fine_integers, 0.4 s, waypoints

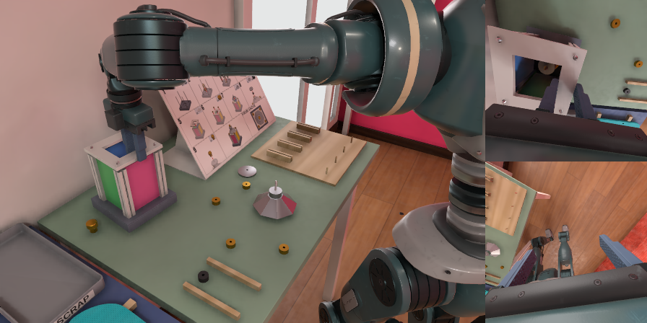R 357 -215 383, 0 0 -100, 0 -100 0, 110. L 273 625 170, 0 0 -100, -74 -67 -1, 27. Base. Camera -458 493 614, 82 -12 -55, -15 -99 0
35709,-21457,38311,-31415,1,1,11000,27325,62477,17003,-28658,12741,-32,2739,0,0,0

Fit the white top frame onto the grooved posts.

35707,-21462,38309,-31415,1,0,11000,27327,62399,16557,-28651,12743,-32,964,-2,5,-2
